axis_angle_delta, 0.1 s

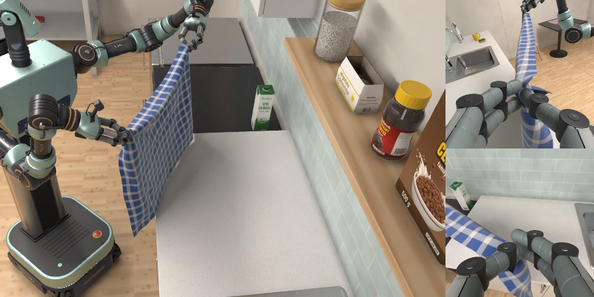R 627 -59 1344, 48 72 -50, 83 -56 0, 0, tips 0 0 144, 12 -2 145, -12 7 149. L 442 444 1344, 41 -84 -36, -91 -36 -19, 0, tips 0 8 147, 12 -5 148, -12 -4 148. Camera 1348 -702 2194, -38 62 -68, 80 59 9

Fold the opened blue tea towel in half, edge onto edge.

right position: -0.3 0.1 0.5; rotation: 0.41 -0.02 0.91 0.1; thumb: 0.0 1.2 -0.6; index: 0.0 -0.8 -0.4; middle: 0.0 -1.7 -0.8
left position: -0.1 0.1 0.5; rotation: -0.93 -0.33 -0.15 0.5; thumb: 0.0 -3.4 -2.3; index: 0.0 2.6 -1.6; middle: 0.0 2.8 -1.7
